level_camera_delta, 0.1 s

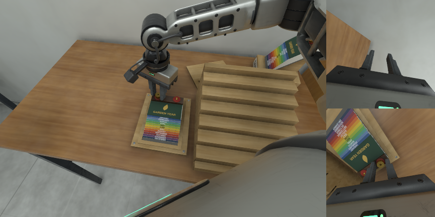R -17 385 331, 0 100 1, -83 0 56, 28. L -461 254 306, -24 23 94, -5 -97 22, 36. Base. Head -23 55. Camera 449, 0 82 57, 100 0 0

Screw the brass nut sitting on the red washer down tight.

R500499500500499500500 L500500500 B500500500
